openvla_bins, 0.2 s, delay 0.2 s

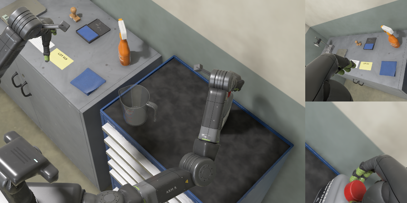R 276 -37 1583, 0 56 83, 59 -67 45, 30, tips 8 24 123, 24 68 125, 7 70 125, -10 42 56, -22 42 51. L -335 -185 1356, -1 58 81, -1 81 -58, 96, tips 15 12 123, 21 -106 124, 4 -106 125, -13 -107 122, -28 -104 102. Camera 1480, 1 -58 -81

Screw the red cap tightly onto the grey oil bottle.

128 127 127 128 128 128 39 126 128 128 128 128 128 128 128 128 128 128 128 128 128 128 128 128 128 128 128 128 255 128 128 128 128 128 128 128 128 128 128 128 128 128 128 128
